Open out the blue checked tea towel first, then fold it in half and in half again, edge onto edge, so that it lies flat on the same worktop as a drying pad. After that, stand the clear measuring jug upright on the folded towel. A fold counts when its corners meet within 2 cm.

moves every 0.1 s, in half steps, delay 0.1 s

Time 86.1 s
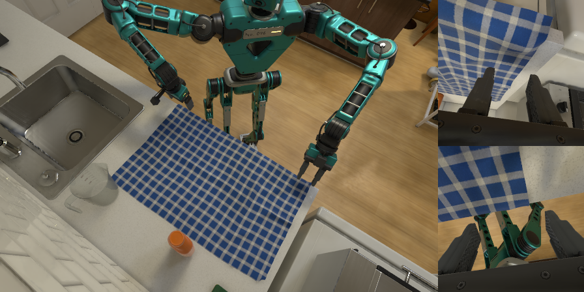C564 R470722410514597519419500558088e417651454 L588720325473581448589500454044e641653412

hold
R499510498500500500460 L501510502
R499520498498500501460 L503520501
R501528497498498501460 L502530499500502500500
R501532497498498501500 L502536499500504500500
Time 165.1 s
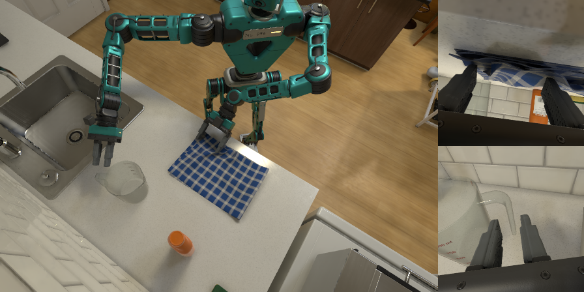C564 R409706330489542410401500512027e415668452 L497731365451559436580500439088e593670400

L483496522506500508500
L496492526511500517500
L511488526517500525500
L525486518516500523500
L533490506514498518500
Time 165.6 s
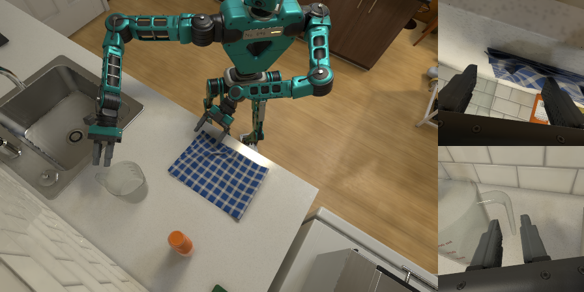C564 R409706330489542410401500512027e415668452 L496728371443558442578518441088e596673399

L540494487508498510500
L549500471505498502500
L554502464503498497500
L554502462501496497500
L554500462501496497500
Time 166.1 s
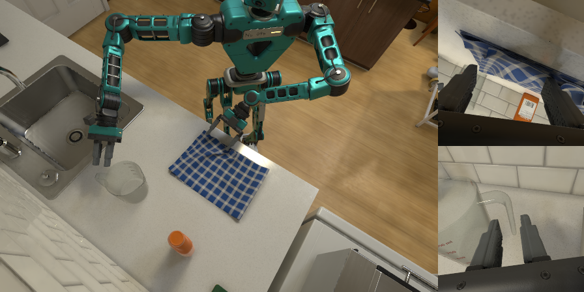C564 R409706330489542410401500512027e415668452 L509727366441558444579525444088e610672399

L554500462
L555502461503498497500
L556502463503496497500
L554500462503496497500
L552500463503496497500
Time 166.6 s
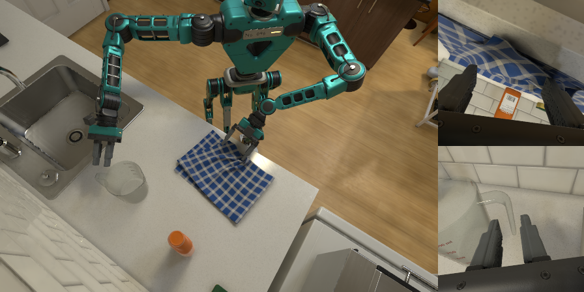C564 R409706330489542410401500512027e415668452 L524728355444561444581525446088e621668401

L552500463504496498500
L554498462504496498500
L556490463
L555482466502498499500e520456511
Re503504501 L547478472
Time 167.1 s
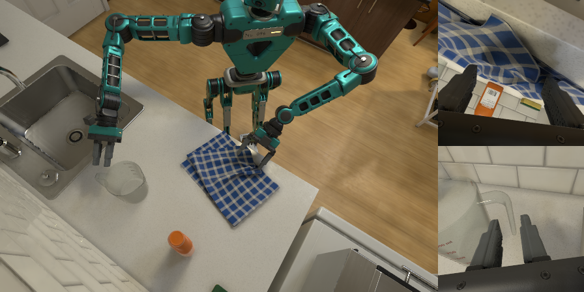C564 R409706330489542410401500512027e415668452 L539726345447563444583525450088e628661404

L533480482
L519490490
hold
hold
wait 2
R511492521508502499473 L503490512493504494500
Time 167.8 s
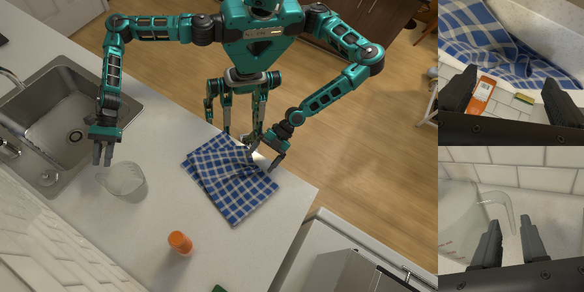C564 R409706330489542410401500512027e415669452 L545723341447563444583525450088e630653406

R526484541516504497500 L506478524487508490500
R547486550521498498500 L505474533484514492500
R564496543523490499500e499498522 L504480531484518492500
R575508529524482501500e499502507 L500490526488522492500
R583516517522474500500 L497496523491524493500
